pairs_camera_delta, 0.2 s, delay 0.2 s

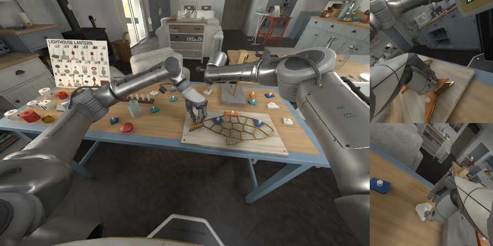R 154 -236 802, 1 65 76, 17 -75 64, 35, tips 14 25 134, 26 76 135, 7 77 135, -11 44 71. L 56 -14 569, 13 79 60, -80 -28 53, 2, tips 17 -40 134, 26 -59 135, 7 -58 135, -12 -47 60. Base. Head 7 45. Camera 441, 0 -70 -72

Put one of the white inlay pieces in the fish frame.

R: position x=+0 y=+0 z=+0 grip=+1 thumb thumb_x=+0 thumb_y=+0 thumb_z=+0 index index_x=+0 index_y=+0 index_z=+0 middle middle_x=+0 middle_y=+0 middle_z=+0 ring ring_x=+0 ring_y=+0 ring_z=+0 | L: position x=+0 y=+1 z=+2 rotation rx=+0.0 ry=-0.1 rz=-0.1 grip=-2 thumb thumb_x=-2 thumb_y=-13 thumb_z=-4 index index_x=-2 index_y=+8 index_z=-2 middle middle_x=+0 middle_y=+6 middle_z=-3 ring ring_x=+0 ring_y=+0 ring_z=+0 | base forward=+0 left=+0 turn_left=+0.0
